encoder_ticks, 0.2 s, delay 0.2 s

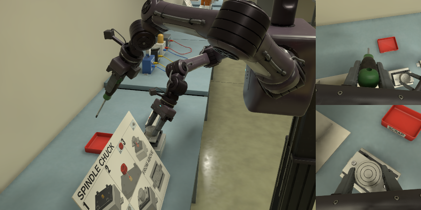R joints 52 36 -71 110 -56 -41 -83, 483 0 104, 43 36 -83, 64 -77 0, 51. L joints 143 49 -127 112 -59 9 -42, 561 197 376, 52 -14 -84, -26 -96 0, 31. Torso joints 781. Base. Camera 240 1005 741, 19 -87 -45, -98 -21 0
2643,2459,1241,3301,1409,1582,1101,51,3678,2606,607,3324,1378,2153,1568,31,781,0,0,2048

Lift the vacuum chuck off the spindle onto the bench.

2648,2458,1245,3305,1398,1582,1112,41,3678,2606,607,3324,1378,2153,1568,0,781,0,0,2048
